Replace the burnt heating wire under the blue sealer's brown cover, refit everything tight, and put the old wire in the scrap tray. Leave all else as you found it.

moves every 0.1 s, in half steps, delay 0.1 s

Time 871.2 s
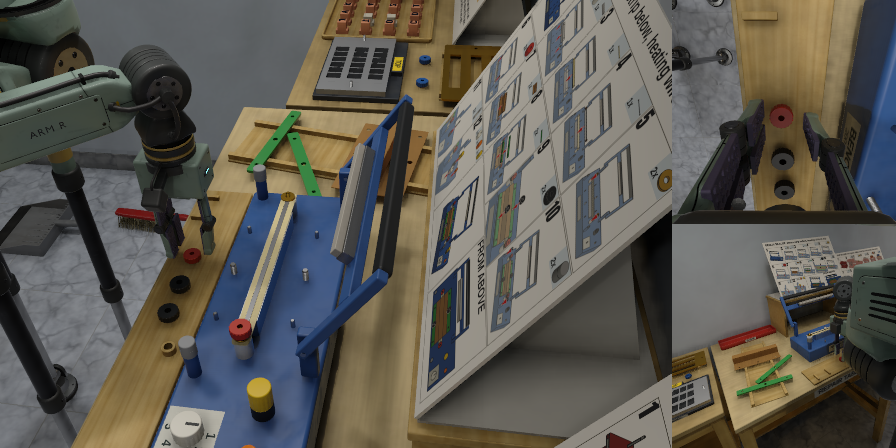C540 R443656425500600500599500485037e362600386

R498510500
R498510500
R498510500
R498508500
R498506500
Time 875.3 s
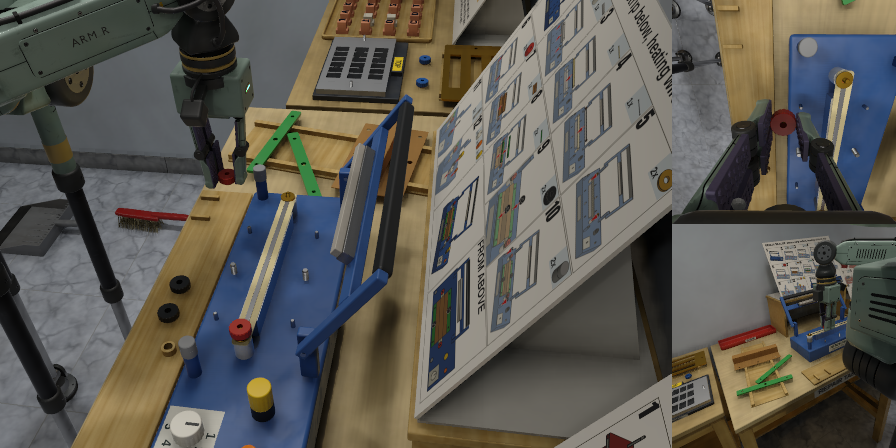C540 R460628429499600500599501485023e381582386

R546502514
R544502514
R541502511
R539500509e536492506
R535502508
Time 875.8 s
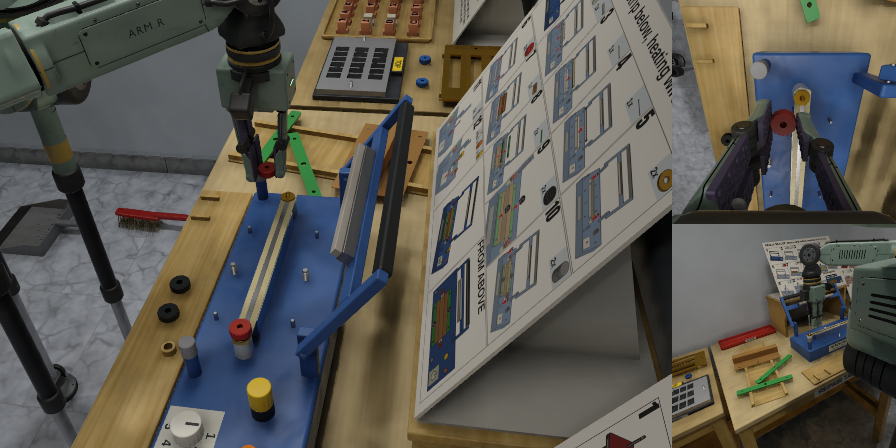C540 R473629433499600500599501485023e395580387

R527508506
R518514502
R506510499
hold
hold
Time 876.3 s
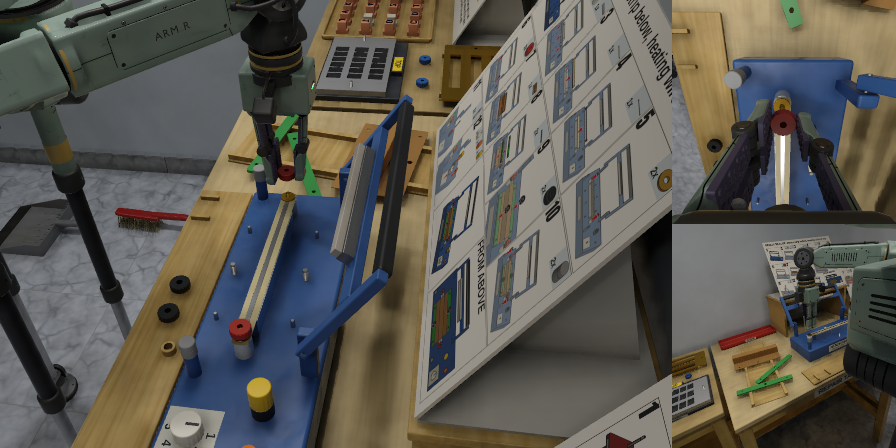C540 R478631433500600500599500485023e401580388

hold
R500504500
R500510500
R500514500
R500514498
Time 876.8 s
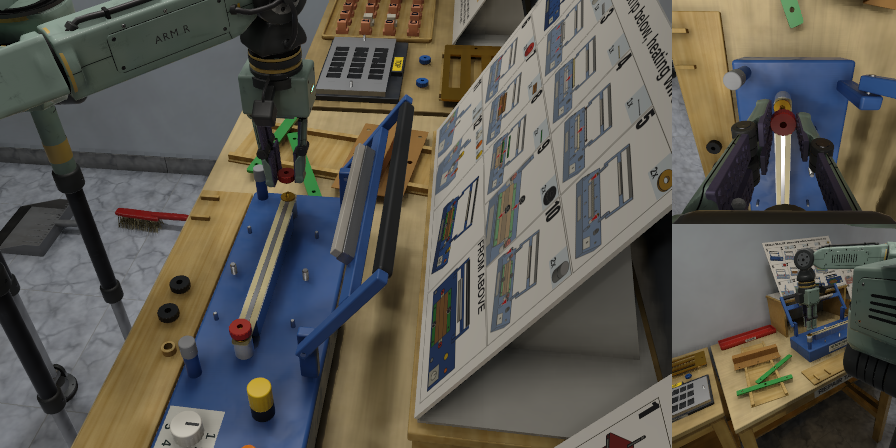C540 R478632433500600500599500485023e401580388

R500516500
R500516502e497502497
R500512502
R500508502
R500506502
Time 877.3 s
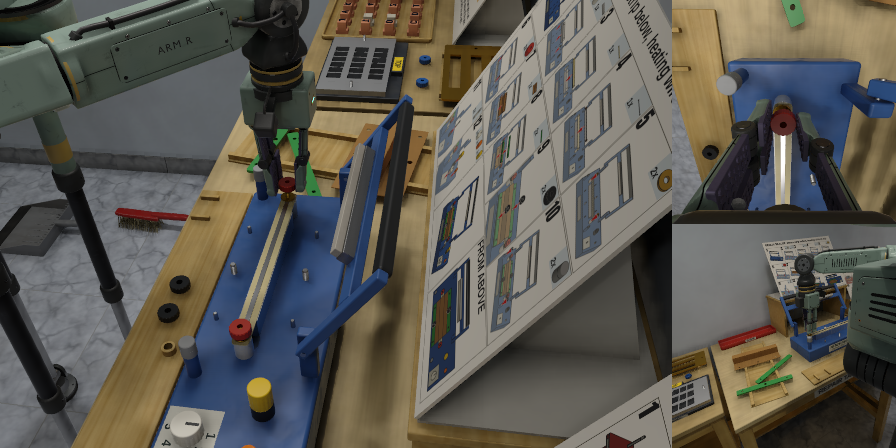C540 R478636434500600500599500485023e401582387

R500504500
hold
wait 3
R498500500
hold
R500502500
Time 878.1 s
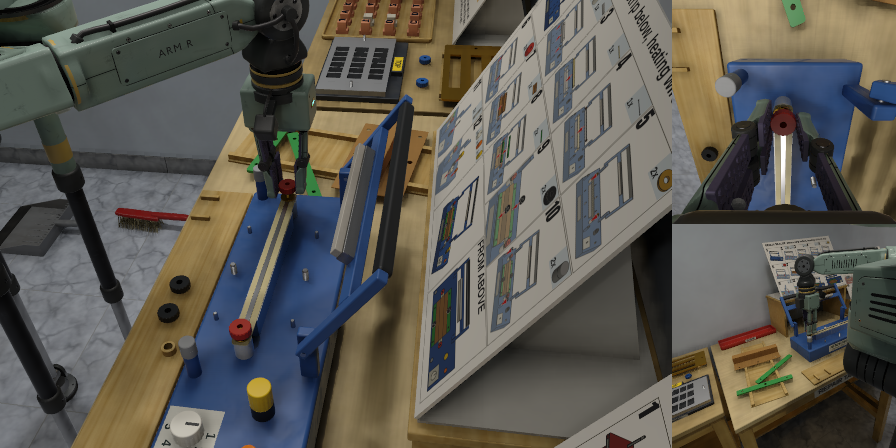C540 R478637434500600500599500485023e401582387

hold
R500502500
R500504500
R500504500
R500504500
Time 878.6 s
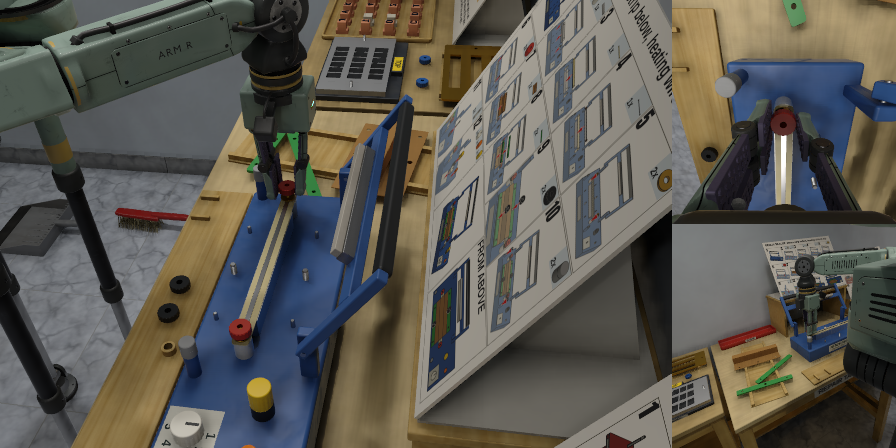C540 R478637434500600500599500485023e401582387

hold
R500502500
R500502500
R500500500
hold
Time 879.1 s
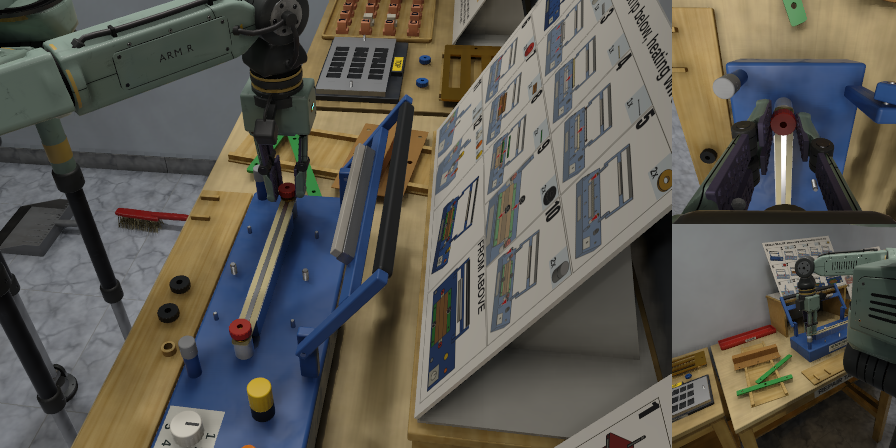C540 R478638434500600500599500485023e401583387

hold
hold
hold
hold
R500500500500500500490
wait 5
